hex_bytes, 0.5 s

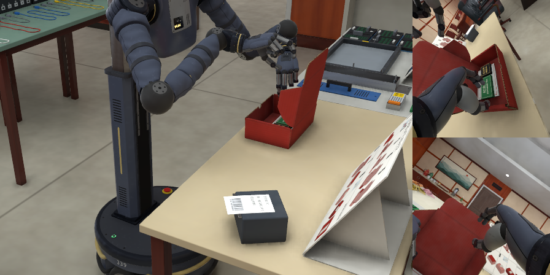R 253 554 1596, 72 67 -18, 65 -74 -17, 44, tips 15 17 125, 24 76 125, 6 76 126, -10 40 66, -22 39 60. L 278 720 1740, 11 99 -11, 19 9 98, 40, tips 15 -19 124, 24 -74 125, 6 -74 126, -10 -40 66, -22 -39 59. Base. Camera 1624, 1 46 89, 100 -1 0

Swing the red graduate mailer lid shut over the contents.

887A2B9128AC66297F8AF80080080080080080080080080080080080080080080081D9417F486870AABA95B800800800800800800800800800800800800800800800800800800
